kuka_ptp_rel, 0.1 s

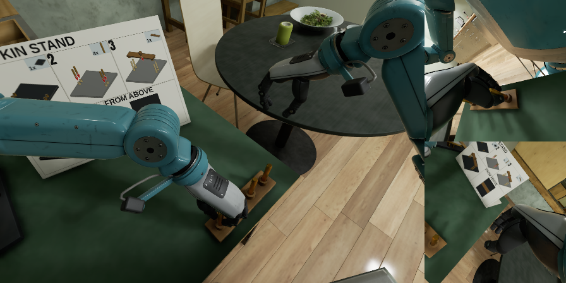R joints 52 46 -16 124 69 -97 8, 475 -228 167, 0 0 -100, 76 65 0, 30, tips 15 25 124, 21 69 126, 4 70 125. L joints 99 17 -99 116 99 -48 -27, 301 -59 67, 0 0 -100, 51 86 0, 10, tips 15 -35 125, 21 -59 126, 4 -60 125. Torso joints 226. Base. Head -12 52. Camera 176 -16 473, 61 -13 -79, -21 -98 0

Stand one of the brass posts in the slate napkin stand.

R: GRIP(29.8)
L: GRIP(0.5)
L: SET_thumb({thumb_x 0.1, thumb_y -2.5, thumb_z -0.1})
